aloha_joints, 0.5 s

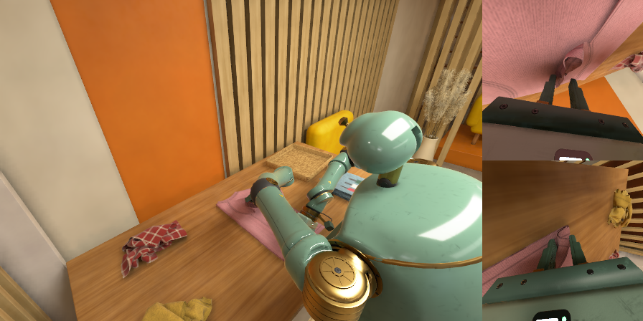R joints 90 34 -102 134 -139 47 -84, 349 41 795, -1 72 -69, 0 69 72, 26. L joints 108 -19 -122 55 -145 100 -139, 650 -34 796, 59 43 -68, 0 85 53, 26. Torso joints 180. Base. Camera 37 504 1477, 67 -55 -50, -66 -75 -6
[1.876, -0.336, -2.122, 0.961, -2.539, 1.753, -2.427, 0.24, 1.568, 0.599, -1.773, 2.331, -2.431, 0.812, -1.468, 0.24, 0.180, 0.000, 0.000, 0.000]

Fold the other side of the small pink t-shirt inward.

[1.976, -0.300, -2.051, 1.110, -2.479, 1.824, -2.400, 0.27, 1.733, 0.693, -1.773, 2.429, -2.256, 0.905, -1.545, 0.27, 0.180, 0.000, 0.000, 0.000]
